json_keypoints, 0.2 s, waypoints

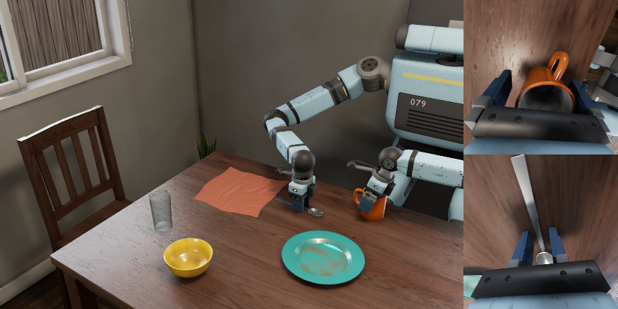R 598 -283 13, 0 0 -100, -100 1 0, 30. L 511 -78 63, 2 -30 -95, -100 -7 0, 94. Camera 1816 351 939, -70 -53 -47, -59 81 -3
{"right": {"points": [598.4, -282.3, 132.9, 623.7, -283.0, 12.9, 573.3, -282.7, 12.8]}, "left": {"points": [509.3, -42.3, 177.5, 454.4, -81.6, 63.0, 568.2, -74.2, 62.7]}}

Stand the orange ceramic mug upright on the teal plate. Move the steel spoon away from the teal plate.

{"right": {"points": [597.8, -283.1, 132.9, 608.6, -283.2, 12.9, 588.2, -282.8, 12.8]}, "left": {"points": [508.8, -42.1, 177.7, 469.9, -80.4, 63.2, 551.7, -75.1, 63.0]}}
